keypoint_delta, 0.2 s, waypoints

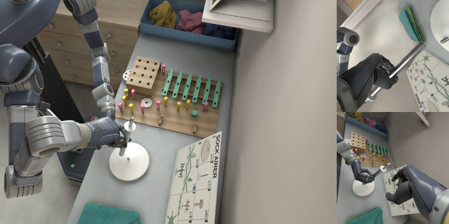R -160 690 311, 0 100 0, 76 0 65, 24, tips 15 20 124, 15 74 125, 6 43 74, -10 40 66, -21 39 60. L -134 900 401, 83 5 -55, 55 0 84, 11, tips 15 -34 123, 19 -60 125, 4 -60 125, -12 -60 121, -27 -56 108. Base. Camera 1893, 3 86 51, 100 -3 0

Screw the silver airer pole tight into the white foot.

R501501500496500497503500503i500500500m500499500r500500501l500500499 L494525497494490489506490507t500471487i501518493m501509496r500503499l501500501 B501500500
